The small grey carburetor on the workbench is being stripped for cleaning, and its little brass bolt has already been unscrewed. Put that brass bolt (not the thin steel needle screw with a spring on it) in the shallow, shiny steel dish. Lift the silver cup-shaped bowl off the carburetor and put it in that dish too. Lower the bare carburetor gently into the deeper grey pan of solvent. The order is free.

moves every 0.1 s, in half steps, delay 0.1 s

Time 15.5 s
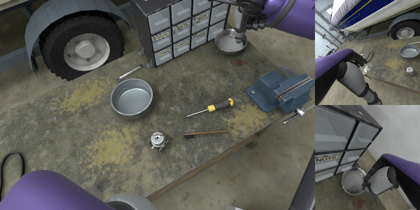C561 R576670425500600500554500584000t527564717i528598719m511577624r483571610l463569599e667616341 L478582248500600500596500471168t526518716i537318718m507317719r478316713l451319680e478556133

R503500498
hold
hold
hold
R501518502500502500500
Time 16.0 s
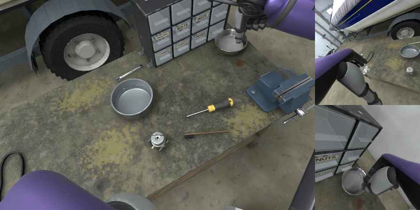C561 R576670425500600500554500584000t527564717i528598719m511577624r483571610l463569599e668616340 L478582248500600500596500471168t526518716i537318718m507317719r478316713l451319680e478556133

R501538506
R500548504
R502542503
R502532499
R501524497e483504499
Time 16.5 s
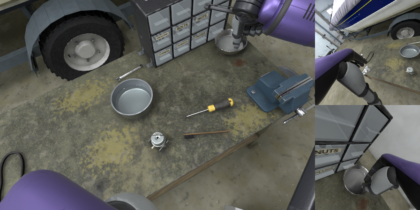C561 R576681426500600499555500584000t527564717i528598719m511577624r483571610l463569599e666619338 L478582248500600500596500471168t526518716i537318718m507317719r478316713l451319680e478556133

R501514497
hold
hold
hold
Rt499502500
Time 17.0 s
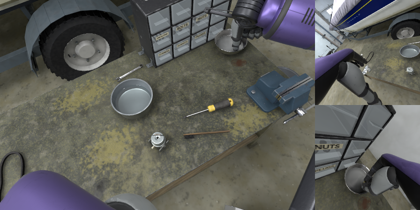C561 R576683426500600500555500584000t527564717i528598719m511577624r483571610l463569599e667619338 L478582248500600500596500471168t526518716i537318718m507317719r478316713l451319680e478556133

Rt500501500i500499500
Rt500499500i500501500
Rt501498500i500502500
Rt500497500i499504500
Rt500496500i499505500
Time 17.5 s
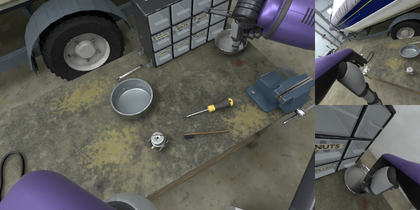C561 R576683426500600500555500584000t527562718i528599719m511577624r483571610l463569599e667619338 L478582248500600500596500471168t526518716i537318718m507317719r478316713l451319680e478556133

Rt500496500i499506500m500500503r500500503l500500502
Ri499505500m500500504r500500504l500500503
Rm500500504
Rm500500503r500500503l500499503
R502496499
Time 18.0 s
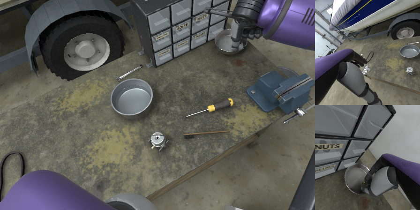C561 R576683426500600500555500584007t526558718i527605719m511577628r483571614l462569603e667619338 L478582248500600500596500471168t526518716i537318718m507317719r478316713l451319680e478556133

R502480499i500501500
R503458501
R502438499500496500500l501500500
R500428496500494500500m500499501
R491418485501490502500e490478527
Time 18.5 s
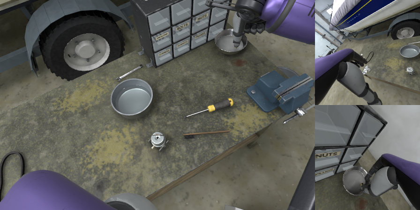C561 R576671426499600501553499585007t526558718i527605719m511577630r483571615l463568604e668617340 L478582248500600500596500471168t526518716i537318718m507317719r478316713l451319680e478556133

R482418466499488503500
R469440439498486501500
R457470416498486501500e469510502
R449492405498488501500
R445496407498486501500
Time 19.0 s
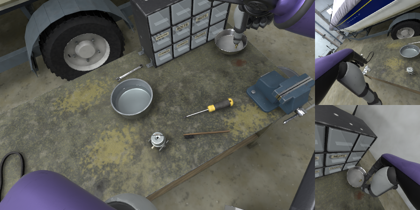C561 R567658409497600503542498591007t526558718i527606719m511576631r483571615l463568604e669617340 L478583248500600500596500471168t526518716i537318718m507317719r478316713l451319680e478557133

R438494411497480502500e458512499
R434496411495472503500
R433498414495466503500
R432498417493464504500e466506501
R431496418493464504500
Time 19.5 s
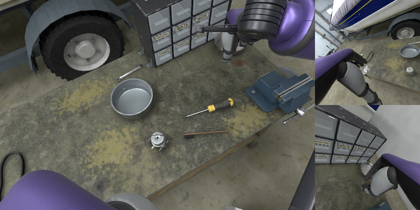C561 R549657386496600503519498598007t526558718i527606719m511576631r483571615l463568604e664619339 L478582248500600500596500471168t526518716i537318718m507317719r478316713l451319680e478557133

R431496418494466506500
R430498416494466506500e462508499
R430498416494464506500
R431498415494464506500
R432498412495466508500e458512495
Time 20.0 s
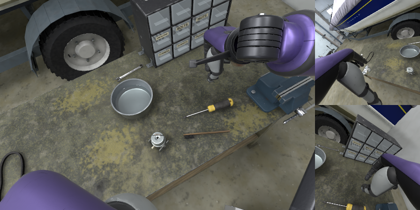C561 R531657364495600500488500599007t526558718i527606719m511576631r483571615l463568604e657620339 L478582248500600500596500471168t526518716i537318718m507317719r478316713l451319680e478556133

R430498413495466508500
R430498413495464508500
R430500413495464508500
R431502411495466508500e453512491
R429500412495466508500
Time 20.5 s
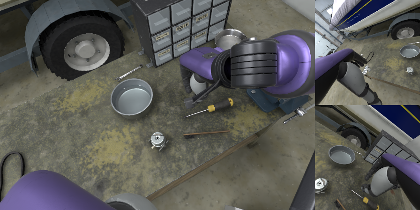C561 R512657341494600497458500591007t526558718i527606719m511576631r483571615l463568604e647622338 L478582248500600500596500471168t526518716i537318718m507317719r478316713l451319680e478556133

R430500413495466508500
R430506416494464506500
R431514422495466508500
R437518433495470508500e463506489
R449520442495474508500
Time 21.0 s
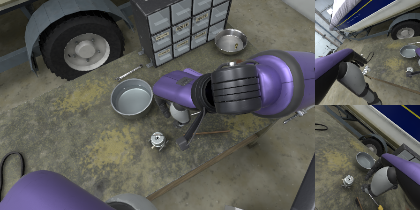C561 R494661320495600494433501574007t526558718i527606719m511576631r483571615l463568604e634624335 L478582248500600500596500471168t526518716i537318718m507317719r478316713l451319680e478556133

R464514459495480508500
R478512471495488508500
R490506483495494508500
R498502492497498506500
hold
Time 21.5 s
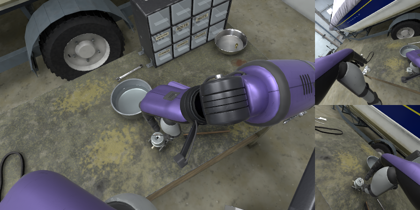C561 R488663313493599492426500567007t526558718i527606719m511576631r483571615l463568604e633625334 L478582248500600500596500471168t526518716i537318718m507317719r478316713l451319680e478556133

hold
Ri500501500
Rt499492502i500512503m499500507
Rt499469504i498533505m498503532
Rt499443502i507556503m497537571
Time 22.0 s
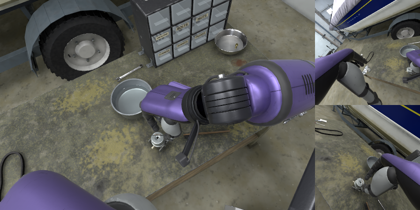C561 R488663313492599491426500567024t526548720i527619723m510575642r483571615l463568604e634625334 L478582248500600500596500471168t526518716i537318718m507317719r478316713l451319680e478556133

Rt501437497i508551499m496592577
Rt501456495i512539495m501589551
Rt501477495i509523495m503559515
Rm504528501
hold
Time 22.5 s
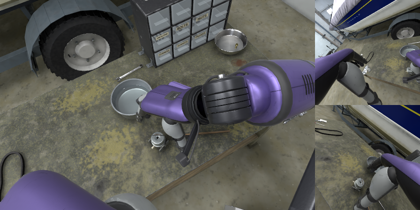C561 R488663313492599491426500567168t526482716i541680719m511674720r483571615l463568604e634625334 L478582248500600500596500471168t526518716i537318718m507317719r478316713l451319680e478556133

hold
hold
hold
hold
hold
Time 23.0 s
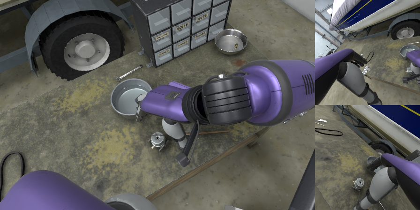C561 R488663313492599491426500567168t526481716i541680719m511683720r483571615l463568604e634625334 L478582248500600500596500471168t526518716i537318718m507317719r478316713l451319680e478556133

hold
hold
hold
hold
hold
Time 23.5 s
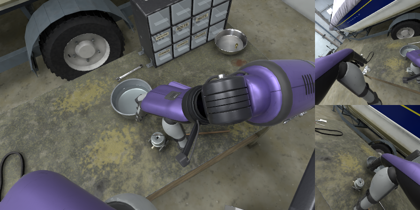C561 R488663313492599491426500567168t526481716i541680719m511683720r483571615l463568604e634625334 L478582248500600500596500471168t526518716i537318718m507317719r478316713l451319680e478556133

hold
hold
hold
hold
hold
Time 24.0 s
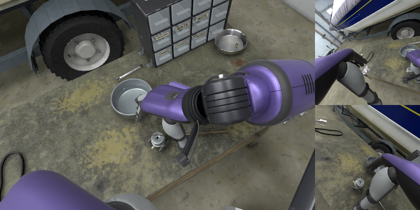C561 R488663313492599491426500567168t526481716i541680719m511683720r483571615l463568604e634625334 L478582248500600500596500471168t526518716i537318718m507317719r478316713l451319680e478556133

hold
hold
hold
hold
hold
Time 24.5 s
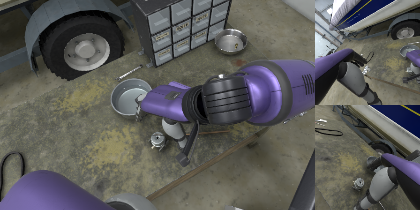C561 R488663313492599491426500567168t526481716i541680719m511683720r483571615l463568604e634625334 L478582248500600500596500471168t526518716i537318718m507317719r478316713l451319680e478556133

hold
hold
hold
hold
R493510500t500515502i500492501m500492500
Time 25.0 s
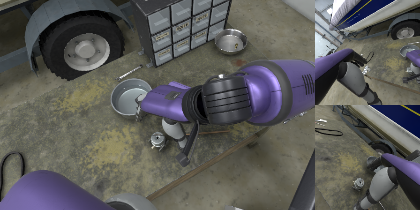C561 R488663313492599491426500567168t526481716i541680719m511683720r483571615l463568604e634625334 L478582248500600500596500471168t526518716i537318718m507317719r478316713l451319680e478556133

R484524500t500518502i500489501m500488500
R478536499t500516501i500491499
R480538498t500511500m500489500
R489536497t500511500i501495499m500489500
R496534498t500513500i500488500m500489500
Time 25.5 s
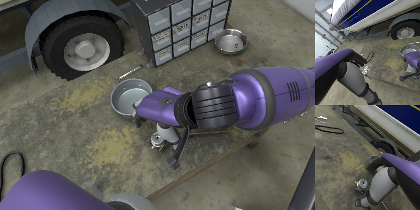C561 R483672313493599491426501567135t527505718i541667719m511665720r483571615l463568604e631627330 L478582248500600500596500471168t526518716i537318718m507317719r478316713l451319680e478556133

R500530500t500512500i500488500m500489500
R500524500t500510500i500490500m500488500e494506494
R502514499t500509500i500489500m500488500
Rt500509500i500488500m500488500
Rt500508500i500489500m500488500
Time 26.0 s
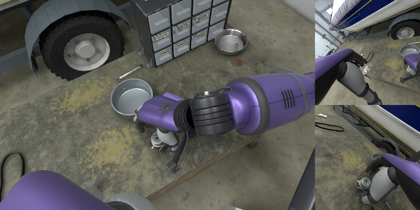C561 R483678313492599491426500567100t527521718i541647720m511647720r483571615l463568604e633628330 L478582248500600500596500471168t526518716i537318718m507317719r478316713l451319680e478557133

Rt500508500i500488500m500488500
Rt500508500i500488500m500487500
Rt500508500i500488500m500494500
Rt500502500i500495500m500494500
Rt500502500i500495500m500494500
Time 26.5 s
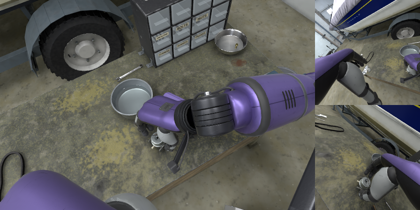C561 R483678313492599491426500567072t527533718i541630720m511632720r483571615l463568604e633628330 L478582248500600500596500471168t526518716i537318718m507317719r478316713l451319680e478556133

Rt500503500i500495500
Ri500495500m500494500
Rt500505500i500494500m500494500
Rt500505500i500494500m500494500
Rt500505500i500494500m500494500
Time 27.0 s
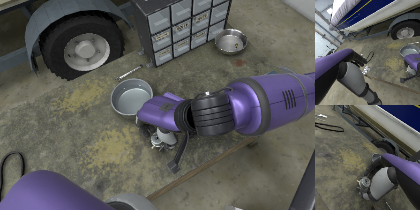C561 R483678313492599491426500567058t527537718i541622720m511621720r483571615l463568604e633628330 L478582248500600500596500471168t526518716i537318718m507317719r478316713l451319680e478556133

Rt500505500i500494500m500494500
Rt499505500i500494500m500494500
Rt499505500i500494500m500494500
Rt500506500i500494500m500494500
Rt500502499i500499499m500498499
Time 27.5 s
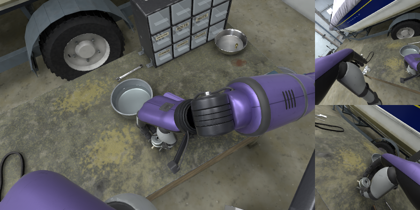C561 R483678313492599491426500567045t526543718i541614720m511614720r483571615l463568604e633628330 L478582248500600500596500471168t526518716i537318718m507317719r478316713l451319680e478556133

Rt500506498i500498499m500497498r499500499l500500499
Rt501511498i499497499m500496498r499500495l501501496
Rt501513498i499495499m500494498l501501495
Rr500500495l502501496
Ri500493499m500493498r500501495l501501496
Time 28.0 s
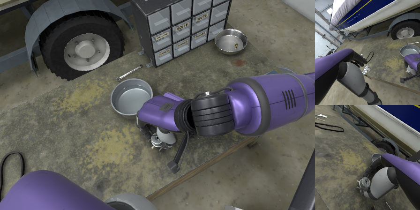C561 R483678313492599491426500567044t526545718i541614720m511614720r482570610l463569599e633628330 L478582248500600500596500471168t526518716i537318718m507317719r478316713l451319680e478556133

Rr500501495l501501496
Rr500501495l500501496
Ri499494498r500501495l500501496
hold
Rr500501495l500501496
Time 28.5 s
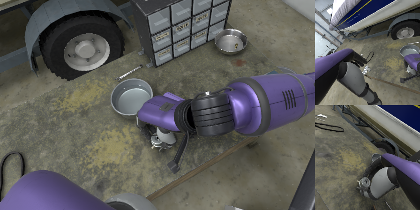C561 R483678313492599491426500567043t526544718i542613719m511614720r483572603l462571593e633628330 L478582248500600500596500471168t526518716i537318718m507317719r478316713l451319680e478556133

R502490499
R500474500r499502497l500501497
R500458500
R501450502r499502498l500501499
R502452499r500503498
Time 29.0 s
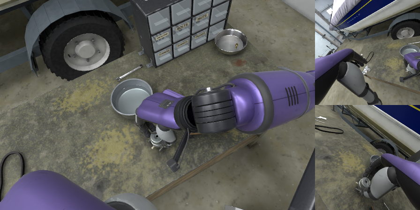C561 R482671313491599491426499567043t526544718i542613719m511613720r482573599l461573589e631627331 L478582248500600500596500471168t526518716i537318718m507317719r478316713l451319680e478556133

R501462502
R500476500
R501488502
hold
hold
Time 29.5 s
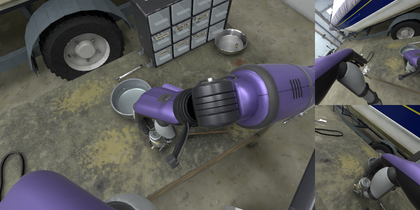C561 R482665313492599491426500567043t526544718i542613719m511613720r483576598l461573589e629626332 L478582248500600500596500471168t526518716i537318718m507317719r478316713l451319680e478557133

hold
hold
hold
hold
R502496499
hold
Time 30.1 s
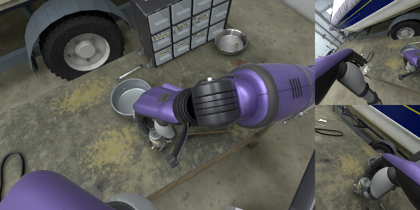C561 R482665313492599491426500567043t526544718i542613719m511613720r483576598l461573589e629626332 L478582248500600500596500471168t526518716i537318718m507317719r478316713l451319680e478557133

hold
hold
R515488514500508500500
R534476534500516500500e501496506
R556474555500526500500
R573480568500532500500
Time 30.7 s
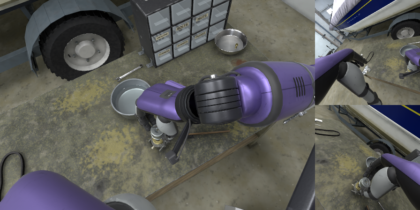C561 R485663317491599492430499571043t526544718i542613719m511613720r483576598l461573589e631626332 L478582248500600500596500471168t526518716i537318718m507317719r478316713l451319680e478557133

R580490576499534498500e535496507
R582496579500534496500
R583498581501536495500
R585500580501536495500
R583498581501536495500t502512498r499500500e519496505
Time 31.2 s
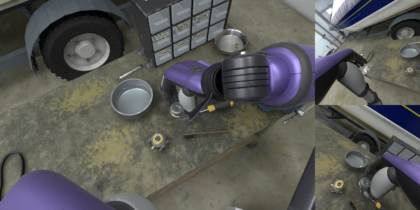C561 R507660339486599493458500591043t526544718i542613719m511613720r483576598l461573589e650625334 L478582248500600500596500471168t526518716i537318718m507317719r478316713l451319680e478557133

R579498583503536494500
R579500583503536494500
R582502579503536494500e507498500
R583500581503538494500
R583498581503538494500
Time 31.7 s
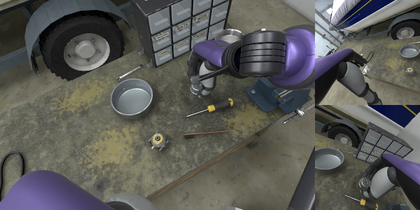C561 R527659361485599497488501599043t527544718i542613719m511613720r482575598l461573589e662623334 L478582248500600500596500471168t526518716i537318718m507317719r478316713l451319680e478557133

R580498580501536495500e499498503
R578498581503536494500
R574500586504538495500
R571506588503538494500e479500508
R566510589503538494500
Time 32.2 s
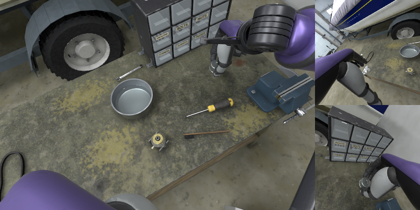C561 R547659383485599501521502598043t527544718i542613719m511613720r482575598l461573589e668623333 L478582248500600500596500471168t526518716i537318718m507317719r478316713l451319680e478557133

R563510591504538495500e468498512
R556514595502532496500
R553518601504524495500e475488521
R548522602504520495500
R544526597505518497500e477488523
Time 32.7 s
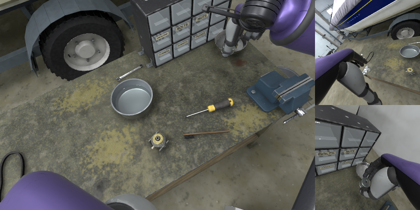C561 R561663409488599503546503589043t527544718i542613719m511613720r482575598l461573589e666621335 L478582248500600500596500471168t526518716i537318718m507317719r478316713l451319680e478557133

R536526588506516499500
R528522579507514500500
R519516561506510499500
R514508540506506499500t500513498e474492515
R508502518507504500500
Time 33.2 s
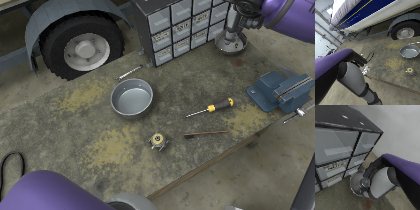C561 R568670429490599504556503583043t527544718i542613719m511613720r482575598l461573589e663619339 L478582248500600500596500471168t526518716i537318718m507317719r478316713l451319680e478557133

hold
R502498499
hold
R502502499502500499500
R499514498
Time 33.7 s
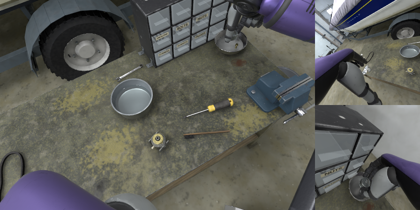C561 R568670431489599507557500582043t527544718i542613719m511613720r482575598l461573589e664619339 L478582248500600500596500471168t526518716i537318718m507317719r478316713l451319680e478557133

R499528498
R499538498
R499540498
R501534497
R502526499e479504501
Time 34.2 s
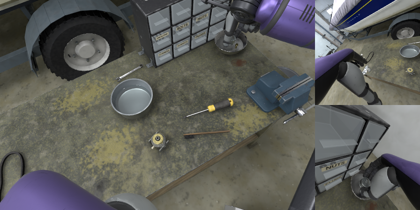C561 R567679431490599506557500582043t527544718i542613719m511613720r482575598l461573589e663621336 L478582248500600500596500471168t526518716i537318718m507317719r478316713l451319680e478557133

R502522499
R502518499
hold
hold
hold
